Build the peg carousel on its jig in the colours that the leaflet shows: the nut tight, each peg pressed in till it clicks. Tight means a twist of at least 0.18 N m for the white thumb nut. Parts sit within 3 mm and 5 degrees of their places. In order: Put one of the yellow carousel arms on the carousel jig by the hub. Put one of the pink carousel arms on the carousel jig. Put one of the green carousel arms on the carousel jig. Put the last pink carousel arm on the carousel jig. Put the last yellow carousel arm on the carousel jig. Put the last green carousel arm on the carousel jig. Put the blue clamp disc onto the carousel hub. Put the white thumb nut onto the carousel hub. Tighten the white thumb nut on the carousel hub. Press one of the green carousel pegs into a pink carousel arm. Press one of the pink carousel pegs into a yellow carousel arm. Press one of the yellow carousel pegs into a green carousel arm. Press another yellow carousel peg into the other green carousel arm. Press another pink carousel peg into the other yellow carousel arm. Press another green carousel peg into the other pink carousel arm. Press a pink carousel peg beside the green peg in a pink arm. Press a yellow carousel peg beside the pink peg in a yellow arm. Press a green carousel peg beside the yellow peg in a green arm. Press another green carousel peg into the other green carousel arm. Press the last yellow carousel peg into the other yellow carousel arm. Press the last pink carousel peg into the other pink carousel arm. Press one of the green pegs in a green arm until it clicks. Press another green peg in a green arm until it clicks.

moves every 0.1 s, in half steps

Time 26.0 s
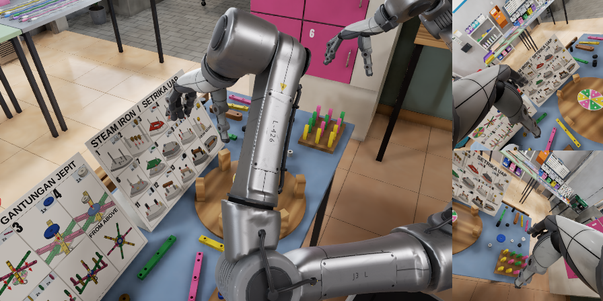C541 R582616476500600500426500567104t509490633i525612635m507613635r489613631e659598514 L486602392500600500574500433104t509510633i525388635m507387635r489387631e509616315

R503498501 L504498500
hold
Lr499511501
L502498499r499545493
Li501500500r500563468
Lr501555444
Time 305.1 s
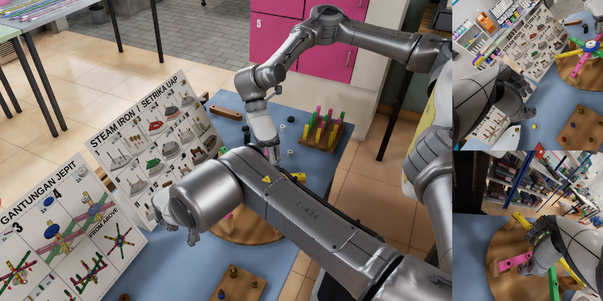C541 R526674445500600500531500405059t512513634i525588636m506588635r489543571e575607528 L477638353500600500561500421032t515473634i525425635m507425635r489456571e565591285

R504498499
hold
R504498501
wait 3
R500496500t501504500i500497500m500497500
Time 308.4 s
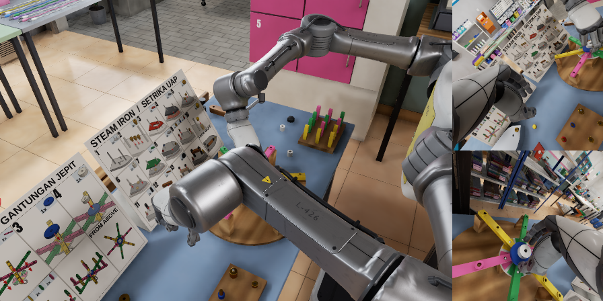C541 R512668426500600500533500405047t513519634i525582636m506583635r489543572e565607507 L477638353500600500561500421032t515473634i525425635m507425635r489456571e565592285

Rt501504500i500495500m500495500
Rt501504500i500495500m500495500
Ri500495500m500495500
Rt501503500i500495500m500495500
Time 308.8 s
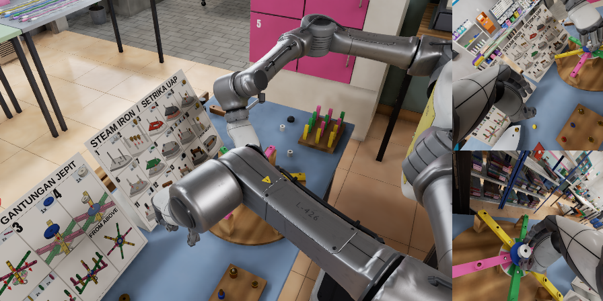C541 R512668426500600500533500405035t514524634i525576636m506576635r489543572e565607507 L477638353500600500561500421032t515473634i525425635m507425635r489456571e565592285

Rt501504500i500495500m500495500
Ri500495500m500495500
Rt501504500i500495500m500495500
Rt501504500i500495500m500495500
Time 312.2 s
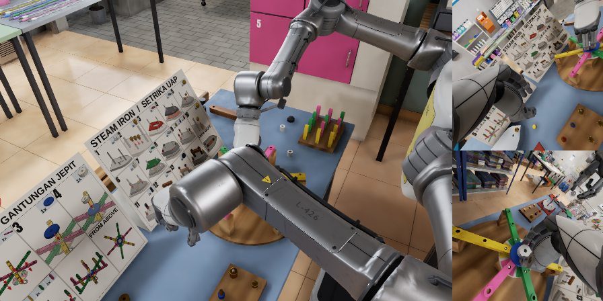C541 R512668426500600500480500402021t515529634i526567635m507565635r488546560e570592513 L477638353500600500561500421032t515473634i525425635m507425635r489456571e565592285

R504498499500526500500t502526491
R504498501500526500500t502526492
R504498501501526502500t502526492
R504500501501526502500t502526492
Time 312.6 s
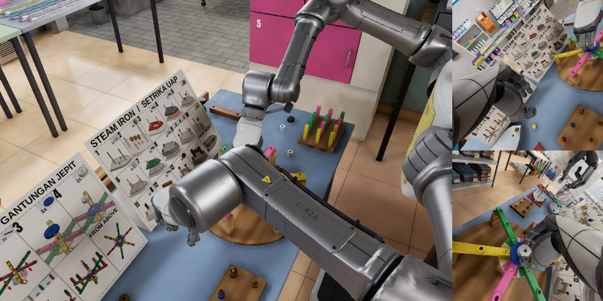C541 R512668426500600500461500408021t515529634i526568635m507566635r488546560e572582511 L477638353500600500561500421032t515473634i525425635m507425635r489456571e565591285

R504498499500524500500t502526492e506438458
R502498499500524500500t502526492e507432441
R502500499501524502500t502526492e510424419
R503500497501520502500t502526491e513426402
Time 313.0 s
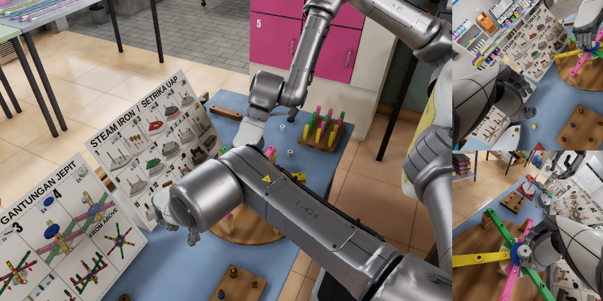C541 R512668426500600500445500416021t515529634i526567635m507565635r488546560e574566498 L477638353500600500561500421032t515473634i525425635m507425635r489456571e565591285

R502498499500514500500t502526491m499491496e515440401
R503498501500508500500t502527491e507470437
Rt502527491e501494477
Rt502526491e497504497
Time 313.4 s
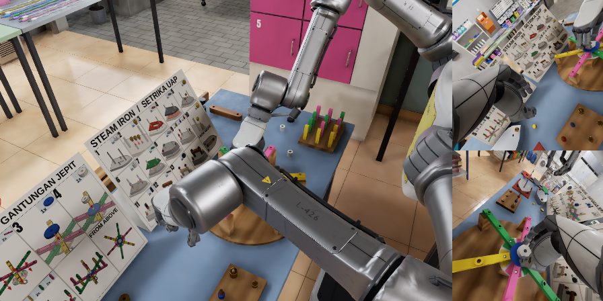C541 R512668426501600500441501419021t515529634i526567635m506565635r488546560e577557484 L477638353500600500561500421032t515473634i525425635m507425635r489456571e565591285

Rt502526491e496506501
Rt502526491e497506503
Rt502526491e497508503
R504498499t502526491e495506504
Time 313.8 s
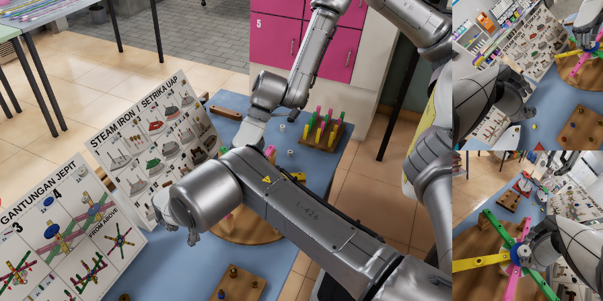C541 R512668426500600500441501419021t515529634i526567635m506565635r488546560e577557484 L477638353500600500561500421032t515473634i525425635m507425635r489456571e565591285

Rt502526491e495506504
Rt502526491e495506504
Rt501526492e497508505
Rt501526492e497508505
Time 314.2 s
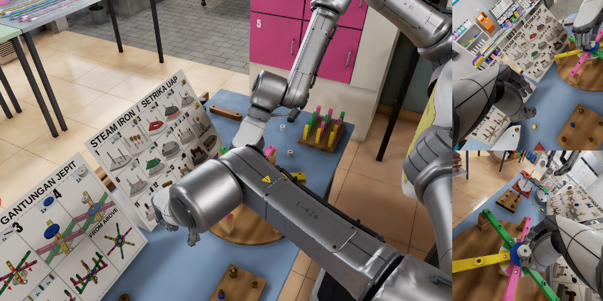C541 R512668426500600500441501419021t515529634i526567635m506565635r488546560e577557484 L477638353500600500561500421032t515473634i525425635m507425635r489456571e565591285

Rt501526491e495508506
Rt501526491e495506504
Rt501526491e497506503
Rt501526492m500492497e497506503
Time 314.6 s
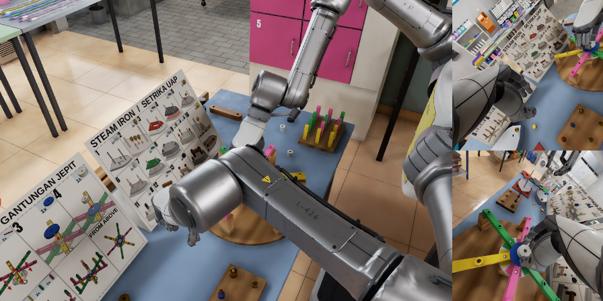C541 R512668426500600500441501419021t515529634i526567635m506565635r488546560e577557484 L477638353500600500561500421032t515473634i525425635m507425635r489456571e565591285

Rt501526492e497506503
Rt501526492
Rt501526491
Rt501526491
Rt501526491
Rt501526491
Rt501526491
Rt501526492
Rt501526492
Rt501526492
Rt501526491
Rt500520494i498489496m500494497
Rt500507499i499496499m500498499
Rt500499500i500501500m500501500
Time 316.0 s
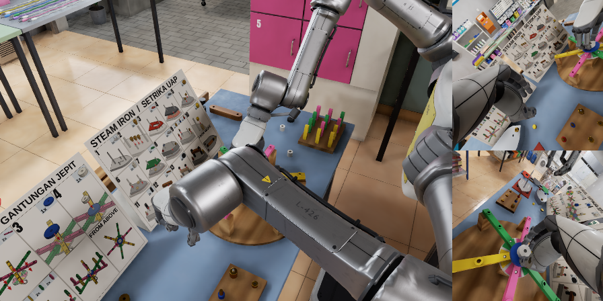C541 R512668426500600500441501419022t515528634i526567635m506565635r488546560e577557484 L477638353500600500561500421032t515473634i525425635m507425635r489456571e565591285

hold
Ri500501500m500501500
Rt500500499i500501500m500501500
Rt500498500i500503500m500503500
Rt499495500i500508500m500509500r500499503
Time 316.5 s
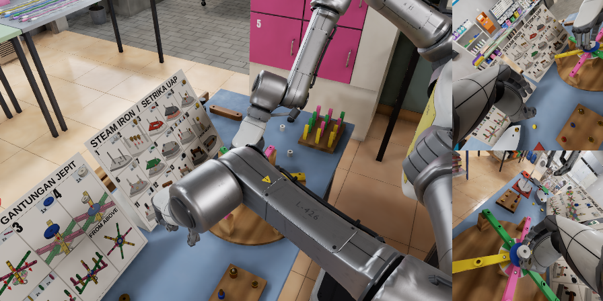C541 R512668426500600500441500419027t514525634i526570636m506567635r488546560e577557484 L477638353500600500561500421032t515473634i525425635m507425635r489456571e565591285

Rt499492500i500510500m500513500r501498506
Rt499494500i500509500m500511500r501497507
Rt500498500r501498507
Rt500501500
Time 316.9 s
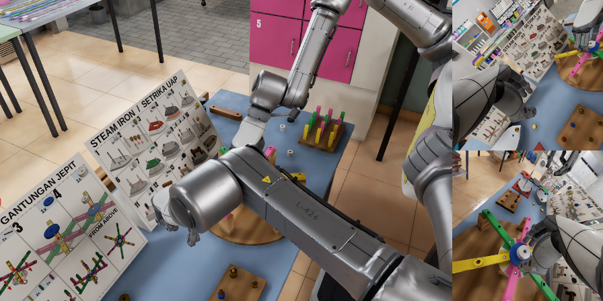C541 R512668426500600500441500419045t513518634i526580636m506580635r489543568e577557484 L477638353500600500561500421032t515473634i525425635m507425635r489456571e565591285

R506502498501498502500m500501500r500500503
R507502496501488502500t500501500e479562593
R508500498500478500500r500500501e471616660
R502496514498470501500e476628636
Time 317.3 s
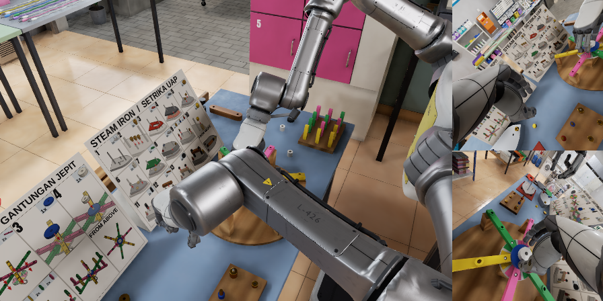C541 R512669425500600501448501414045t514520634i526581636m506581635r489543571e574568499 L477638353500600500561500421032t515473634i525425635m507425635r489456571e565591285

R504498507500450500500e476642596
R504496499500434500500e474646557
R507496496499426498500e471630515
R506496498499426498500e471598482
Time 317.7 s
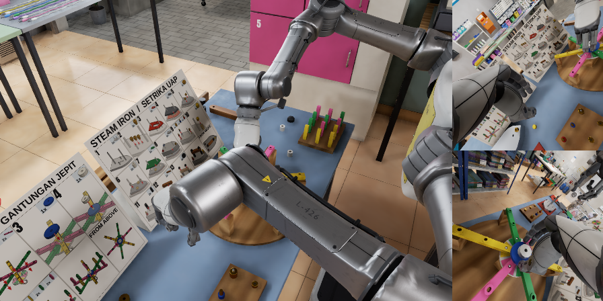C541 R512668426499600501491500400045t514520634i526581636m506581635r490543571e569596514 L477638353500600500561500421032t515473634i525425635m507425635r489456571e565591285

R504498501499440498500e475564468
R504498499499460498500
R504498499502480499500
R504500499502494499500
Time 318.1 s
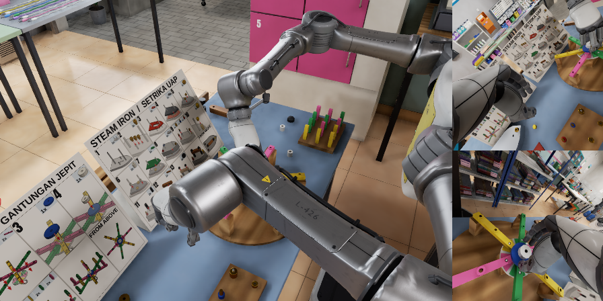C541 R512668426500600500524500403045t514520634i526581636m506581635r490543571e566605509 L477638353500600500561500421032t515473634i525425635m507425635r489456571e565591285

R502498499
hold
Rt500502500i500497500m500498500
Rt501505500i500494500m500495500
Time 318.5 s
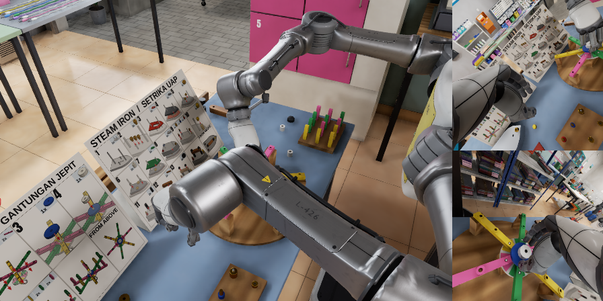C541 R512668426500600500524500403043t514521634i526579636m506580635r490543571e566605509 L477638353500600500561500421032t515473634i525425635m507425635r489456571e565591285

hold
Rt501504500i500494500m500495500
Rt501504500i500494500m500495500
Ri500494500m500495500
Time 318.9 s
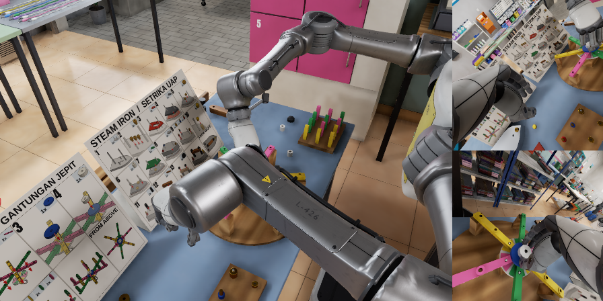C541 R512668426500600500524500403030t515526634i526571636m506574635r490543571e565605509 L477638353500600500561500421032t515473634i525425635m507425635r489456571e565591285

Rt501503500i500494500m500495500
Rt501504500i500494500m500495500
Rt500499500i500499500m500495500
R503498501m500495500
Rt500501500i499497499m501500500
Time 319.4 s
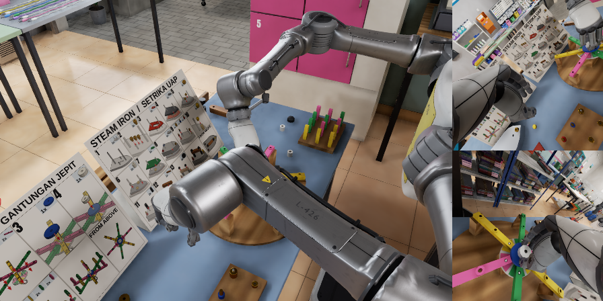C541 R512668426500600500524500403024t515527634i526568636m507568635r490543571e565605509 L477638353500600500561500421032t515473634i525425635m507425635r489456571e565591285

Rt501512498i499491498m500496498r500501499
Rt502520495i498488496m500493496r500500497
Rt502519495i498488496m499491496
Rt502519495i498487496r500500497
Rt501519495r500500497
Rt502520494r500500497
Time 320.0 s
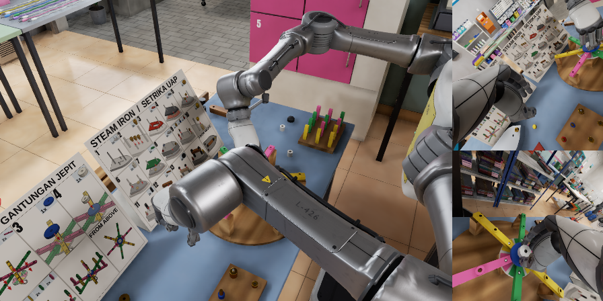C541 R512668426500600500524500403022t515528634i526567636m506566635r490543567e565605509 L477638353500600500561500421032t515473634i525425635m507425635r489456571e565591285

R503498501500502500500t502521494m500492497r500500497
R503496501500512500500t502521494i497486496r500501497
R502496499500526500500t502522494r500501497
R503496501501542502500t502522493i497486495e513466521
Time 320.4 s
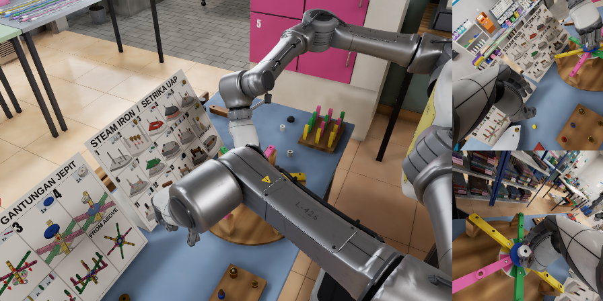C541 R512668426501600500514500401022t515529634i526567636m507566635r490544563e566604511 L477638353500600500561500421032t515473634i525425635m507425635r489456571e565591285

R503496501501552502500t502523493m500491496r500501498e519446521
R503496501498556501500t502525492i497484494m500490496e518434511
R503496501498556501500t502526492r499501499
R501498502501556502500t502526492r499502499
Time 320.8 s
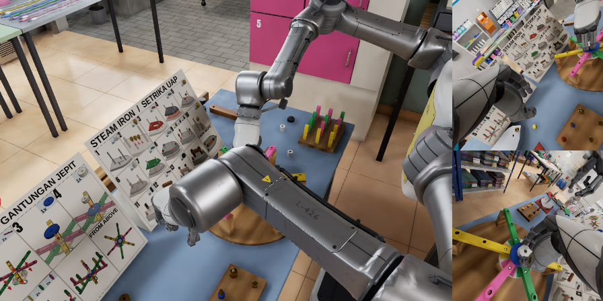C541 R512668426501600500473500404022t515529634i526567636m507566635r489545561e571589513 L477638353500600500561500421032t515473634i525425635m507425635r489456571e565591285

R502498499501554502500t502526492e519378433
R500496500499546503500t502526492e520380410
R503498501501534502500t502527491e514430439
R505498503500530500500t502527491e500508513
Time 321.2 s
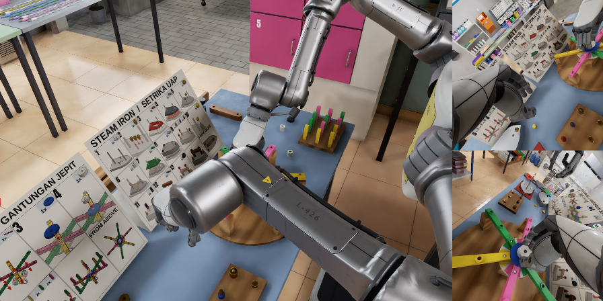C541 R512668426500600501443501418021t515528634i526566636m507565635r489547560e575566499 L477638353500600500561500421032t515473634i525425635m507425635r489456571e565591285

R505500503498536501500t502527491m499491496e491562564
R503500503498546501500t502527491e488576561
R503498501498554501500t502526491e488562535
R502498499501558502500t502526491
